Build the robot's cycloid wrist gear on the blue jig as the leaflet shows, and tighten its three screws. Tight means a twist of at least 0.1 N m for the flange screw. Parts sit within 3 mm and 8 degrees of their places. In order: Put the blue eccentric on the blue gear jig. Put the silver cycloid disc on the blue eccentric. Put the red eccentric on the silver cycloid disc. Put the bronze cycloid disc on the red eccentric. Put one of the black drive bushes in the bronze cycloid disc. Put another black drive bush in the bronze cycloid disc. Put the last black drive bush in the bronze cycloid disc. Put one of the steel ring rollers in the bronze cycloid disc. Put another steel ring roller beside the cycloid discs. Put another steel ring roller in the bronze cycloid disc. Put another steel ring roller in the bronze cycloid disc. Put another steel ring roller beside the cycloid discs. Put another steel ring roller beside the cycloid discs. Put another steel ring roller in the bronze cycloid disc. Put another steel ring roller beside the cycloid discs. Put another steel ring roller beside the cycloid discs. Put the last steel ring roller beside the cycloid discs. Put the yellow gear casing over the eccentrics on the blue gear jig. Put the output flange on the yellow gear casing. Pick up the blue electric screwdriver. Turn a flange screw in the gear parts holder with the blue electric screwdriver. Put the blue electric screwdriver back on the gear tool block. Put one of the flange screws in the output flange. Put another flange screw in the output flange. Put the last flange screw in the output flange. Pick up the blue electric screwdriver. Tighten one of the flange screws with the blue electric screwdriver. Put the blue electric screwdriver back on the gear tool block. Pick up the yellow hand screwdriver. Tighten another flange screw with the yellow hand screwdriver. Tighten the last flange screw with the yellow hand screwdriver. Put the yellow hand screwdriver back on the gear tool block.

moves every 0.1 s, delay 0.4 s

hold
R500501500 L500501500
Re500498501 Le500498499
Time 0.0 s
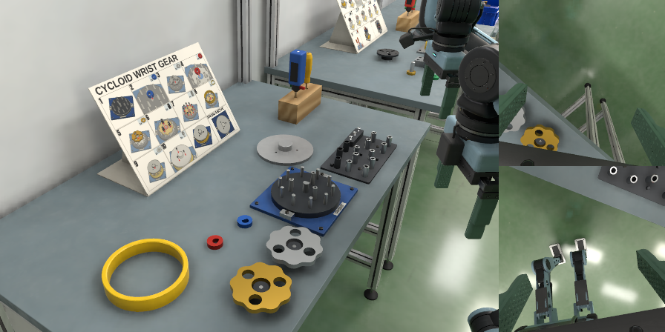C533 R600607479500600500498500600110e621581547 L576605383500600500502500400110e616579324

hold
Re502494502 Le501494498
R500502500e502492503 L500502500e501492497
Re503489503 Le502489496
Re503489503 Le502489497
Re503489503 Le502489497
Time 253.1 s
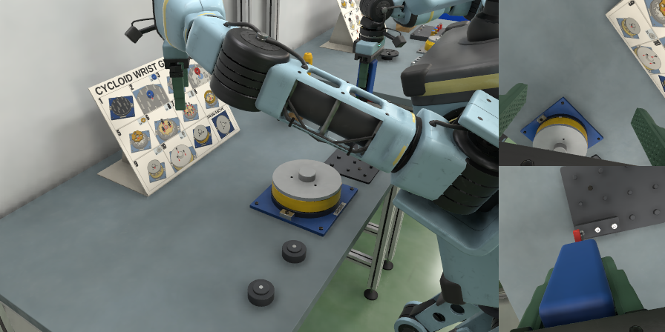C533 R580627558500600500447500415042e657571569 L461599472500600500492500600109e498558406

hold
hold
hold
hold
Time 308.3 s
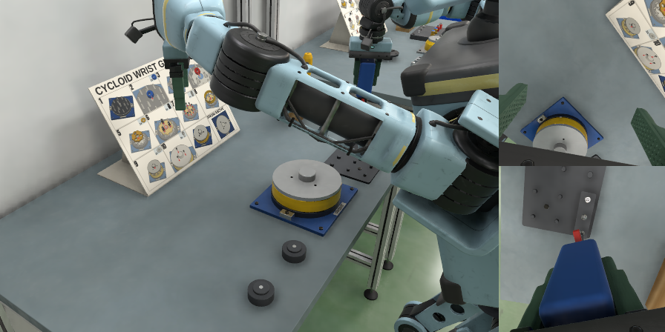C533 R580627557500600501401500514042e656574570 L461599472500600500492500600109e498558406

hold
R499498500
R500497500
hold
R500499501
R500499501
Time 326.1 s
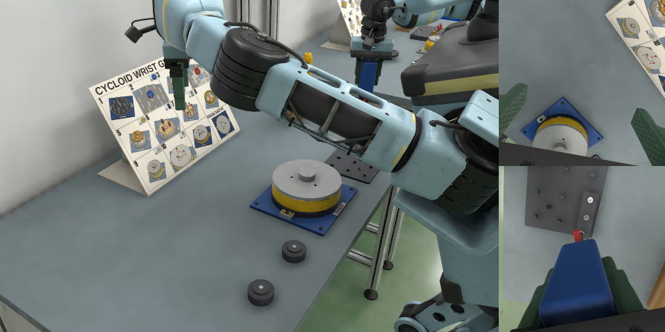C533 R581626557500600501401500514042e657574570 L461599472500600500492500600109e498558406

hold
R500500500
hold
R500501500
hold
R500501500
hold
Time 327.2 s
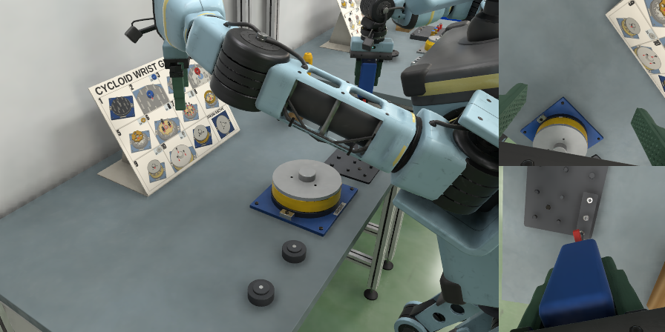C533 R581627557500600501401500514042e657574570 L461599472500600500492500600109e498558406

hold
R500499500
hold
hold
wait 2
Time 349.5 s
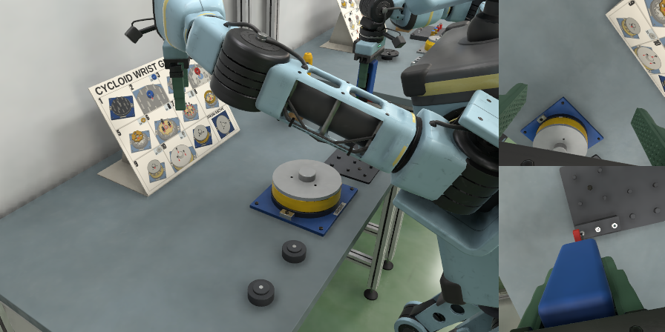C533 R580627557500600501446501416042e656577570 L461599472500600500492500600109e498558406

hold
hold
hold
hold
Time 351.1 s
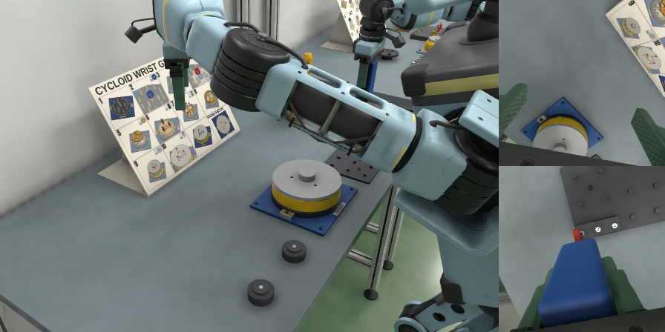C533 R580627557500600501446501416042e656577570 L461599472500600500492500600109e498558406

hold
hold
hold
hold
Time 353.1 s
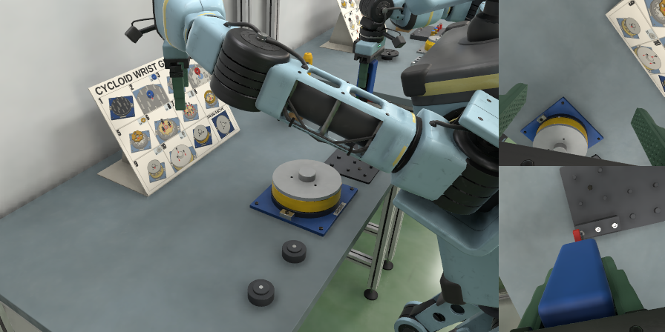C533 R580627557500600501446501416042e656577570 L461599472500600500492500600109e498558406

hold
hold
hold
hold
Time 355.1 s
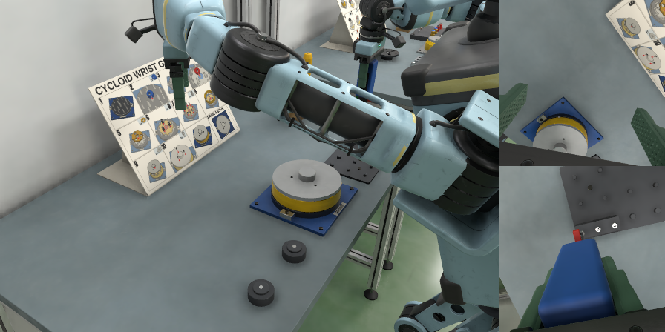C533 R580627557500600501446501416042e656577570 L461599472500600500492500600109e498558406

hold
hold
hold
hold
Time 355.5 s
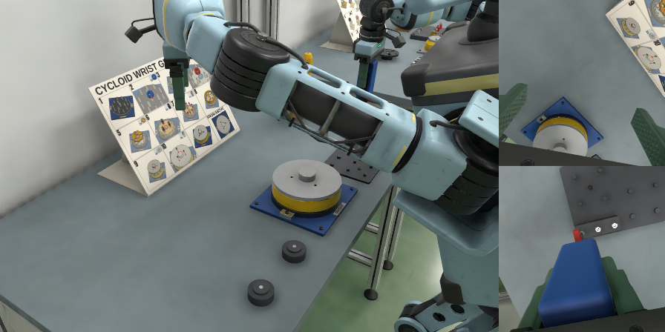C533 R580627557500600501446501416042e656577570 L461599472500600500492500600109e498558406

hold
hold
hold
hold
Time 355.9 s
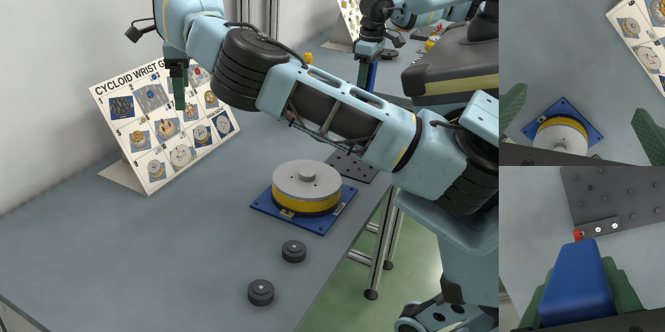C533 R580627557500600501446501416042e656577570 L461599472500600500492500600109e498558406

hold
hold
hold
hold
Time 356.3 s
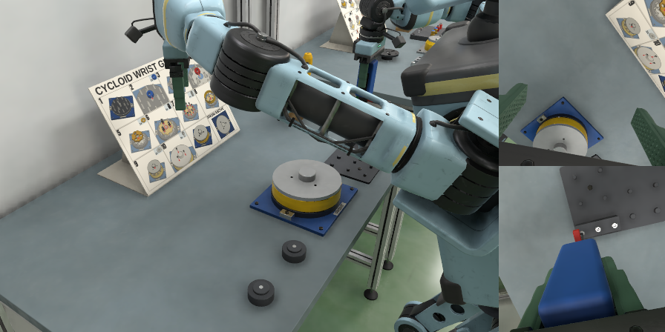C533 R580627557500600501446501416042e656577570 L461599472500600500492500600109e498558406

hold
hold
hold
hold
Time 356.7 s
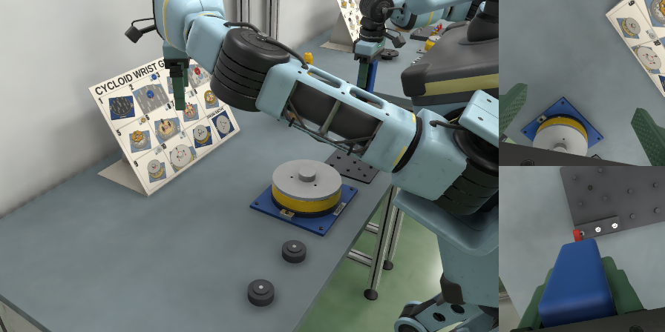C533 R580627557500600501446501416042e656577570 L461599472500600500492500600109e498558406

hold
hold
hold
hold
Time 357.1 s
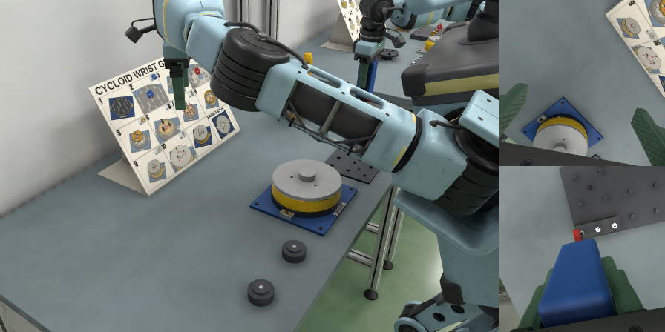C533 R580627557500600501446501416042e656577570 L461599472500600500492500600109e498558406

hold
hold
hold
hold
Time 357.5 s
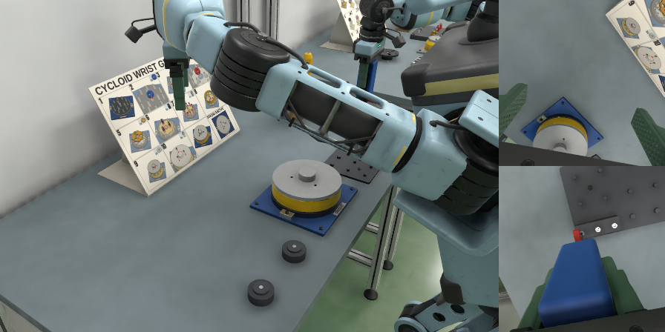C533 R580627557500600501446501416042e656577570 L461599472500600500492500600109e498558406

hold
hold
hold
hold
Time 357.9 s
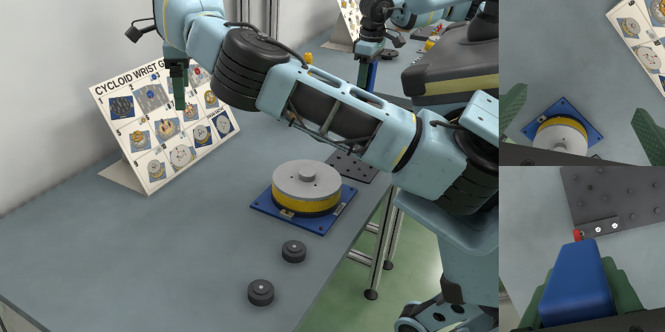C533 R580627557500600501446501416042e656577570 L461599472500600500492500600109e498558406

hold
hold
hold
hold
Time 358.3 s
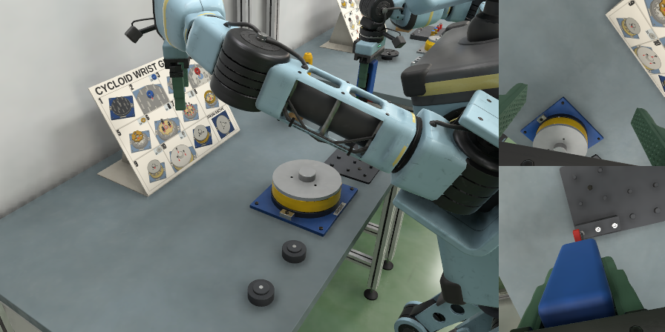C533 R580627557500600501446501416042e656577570 L461599472500600500492500600109e498558406

hold
R500503501
R500502501
R500501500
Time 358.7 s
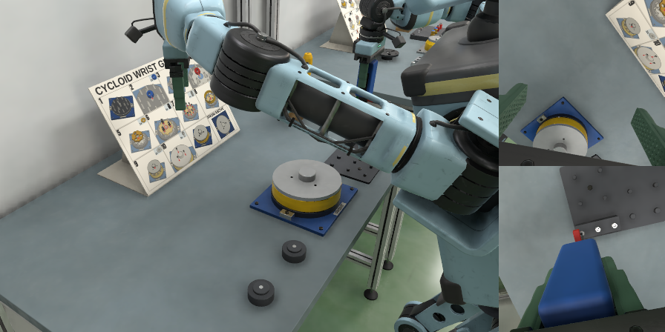C533 R580627557500600501446501416042e656577570 L461599472500600500492500600109e498558406

R501500500
R501499500
R500498500
R500497500
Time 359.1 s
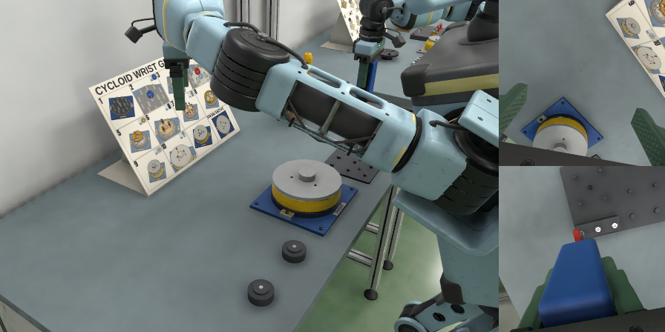C533 R580627558500600501446501416042e656577570 L461599472500600500492500600109e498558406

R500496500
R500496500
R500495500
R500496499
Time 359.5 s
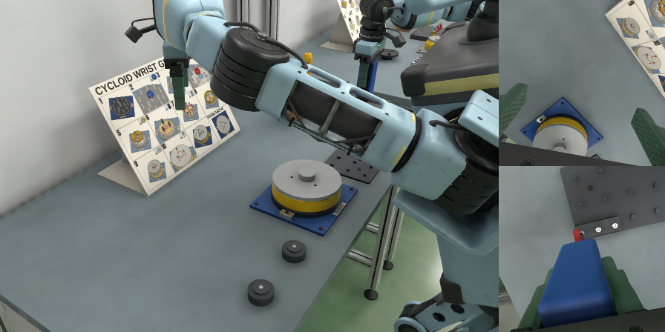C533 R581626558500600501446501416042e656577570 L461599472500600500492500600109e498558406

R499497499
hold
R500499500
hold
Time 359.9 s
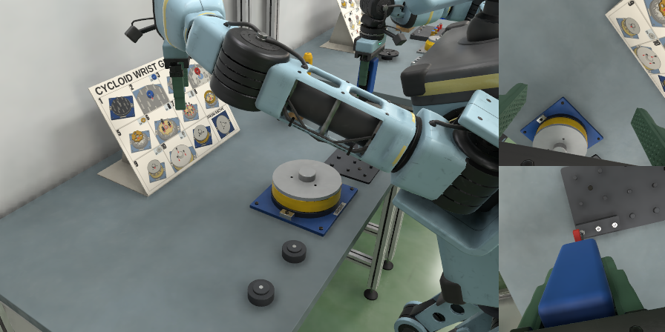C533 R581625558500600501446501416042e656576570 L461599472500600500492500600109e498558406

R500498500
R498493502
R494487505
R489482509
R484480513
R478482518500499500500
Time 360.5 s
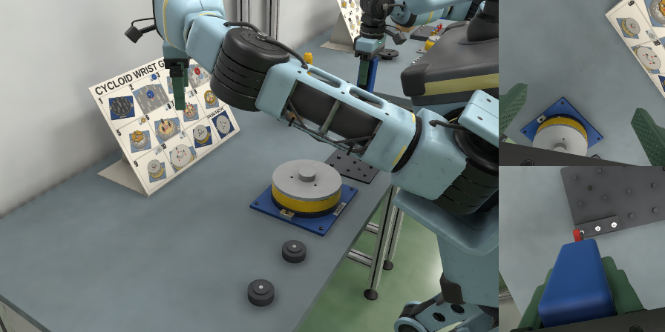C533 R580624558500600501446501416042e656576570 L461599472500600500492500600109e498558406

R473487523
R470492525
R469496526500499500500e472492500
R469497526
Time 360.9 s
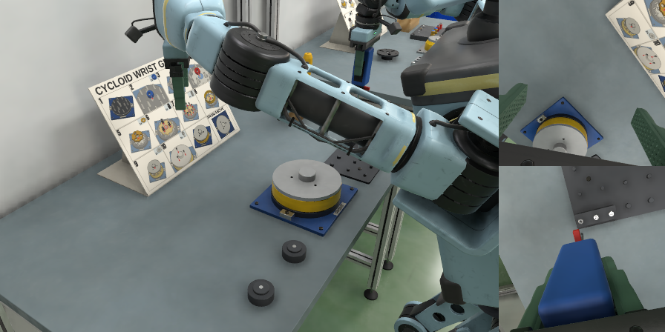C533 R575617562500600500446501416042e649573571 L461599472500600500492500600109e498558406

R470496524501499501500
R469495524
R469497524501499501500
R468498526500499500500
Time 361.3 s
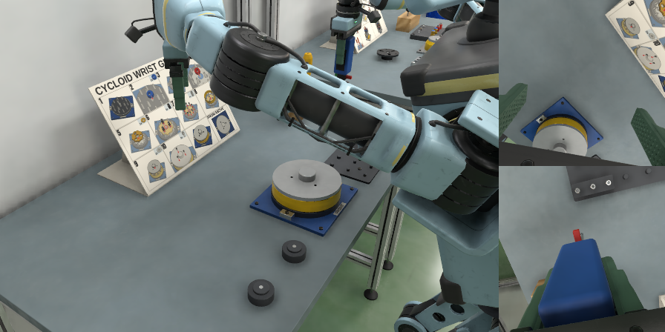C533 R562614573501600500447500415042e636570571 L461599472500600500492500600109e498559406

R469500526500499500500
R472502523
R476504520
R481504516
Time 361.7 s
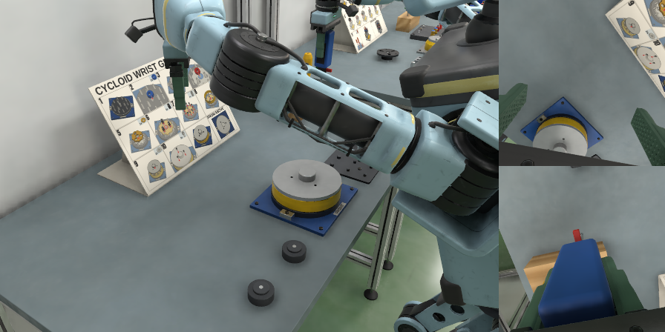C533 R548612583500600500448500414042e621569568 L461599472500600500492500600109e498558406

R486504511
R492502506
hold
hold
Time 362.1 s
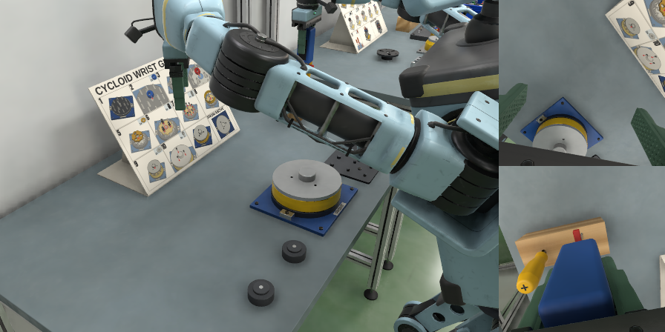C533 R537614593500600499449500414042e606570563 L461599472500600500492500600109e498558406

hold
R501500500
R500502500
R500504499
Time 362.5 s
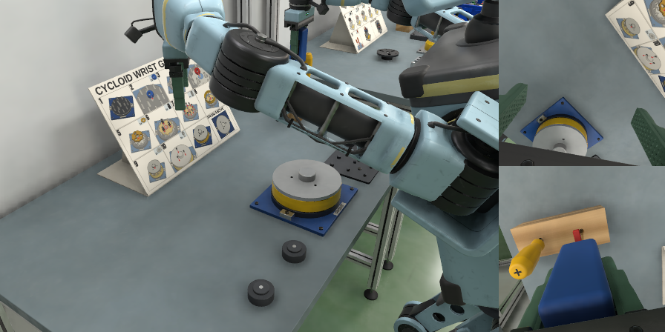C533 R534615595500600500449500414042e603570562 L461599472500600500492500600109e498558406

R500504499
R501504500
R500505500
R500505500
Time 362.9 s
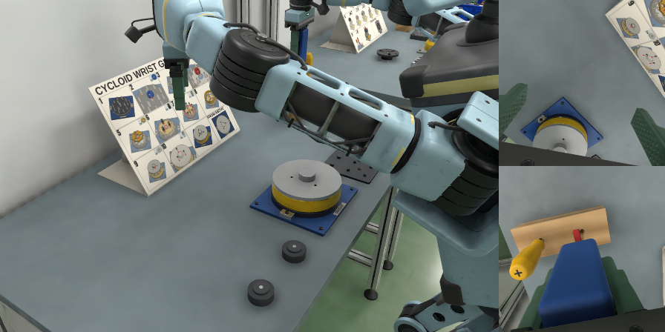C533 R534616595500600500449500414042e603571562 L461599472500600500492500600109e498559406

R500505499
R500504499
R500504500
R500505500
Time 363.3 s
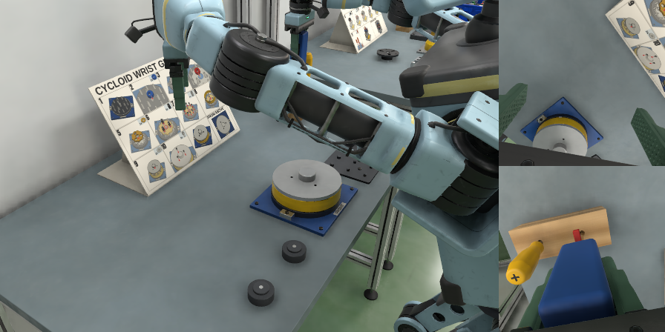C533 R534618595500600500449500414042e603572562 L461599472500600500492500600109e498559406

R500505500
R500505500
R500505500
R500505500
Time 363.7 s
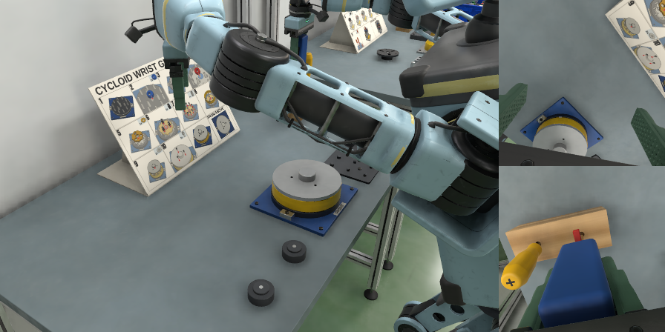C533 R534621595500600500449500414042e604573563 L461599472500600500492500600109e498559406

R500504500e501499500
R500504499
R499504499
R499505500
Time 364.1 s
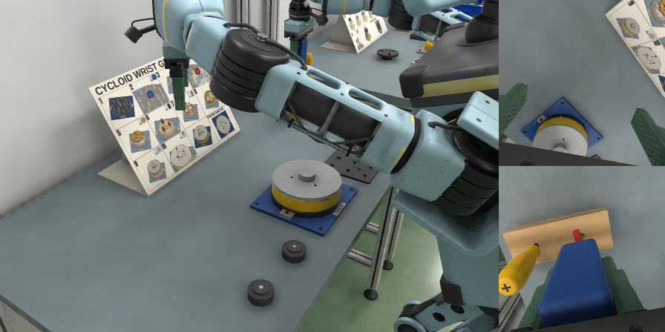C533 R534623595500600500449500414042e604574563 L461599472500600500492500600109e498559406

R500505500
R500505500
R500504500
R500504500
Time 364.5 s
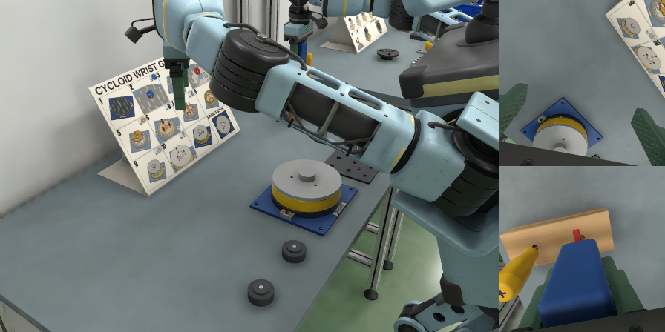C533 R534626595500600500449500414042e604575563 L461599472500600500492500600109e498559406

R500505500
R500505500
R500505500
R500504500
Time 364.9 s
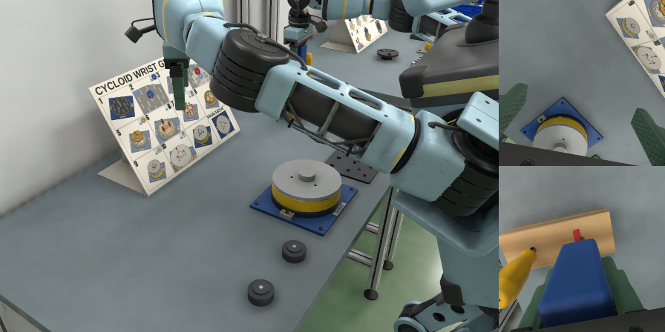C533 R534628595500600500449500414042e604576563 L461599472500600500492500600109e498559406

R500504500
R500503500
R500502500
R500501500
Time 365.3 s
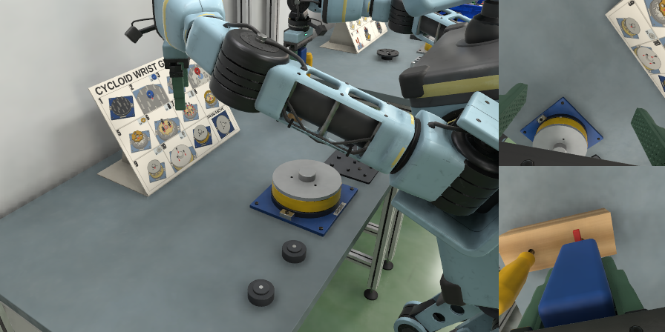C533 R534631595500600500449500414042e604577564 L461599472500600500492500600109e498559406

R500502500
R500502500
R500502500
R500502500
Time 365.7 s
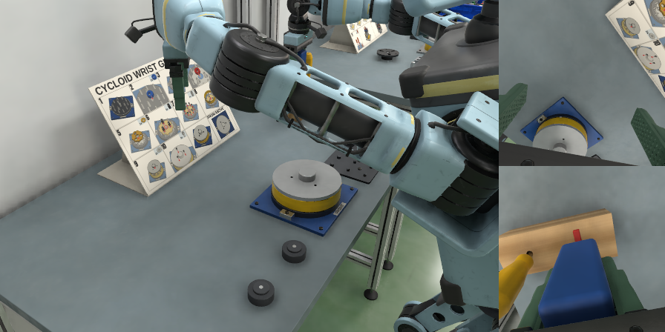C533 R534632595500600500449500414042e604578564 L461599472500600500492500600109e498559406

R500503500
R500499500
hold
hold
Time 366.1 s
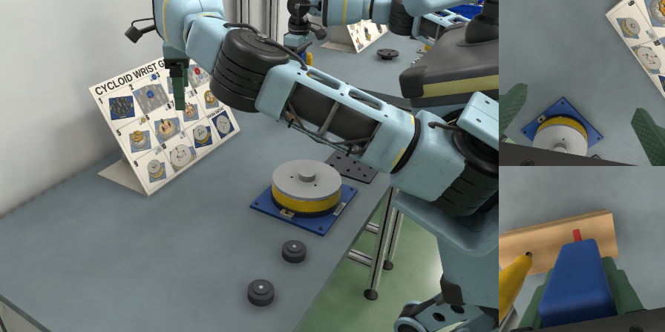C533 R534633595500600500449500414042e604578564 L461599472500600500492500600109e498559406

hold
hold
hold
R500500500500500500516
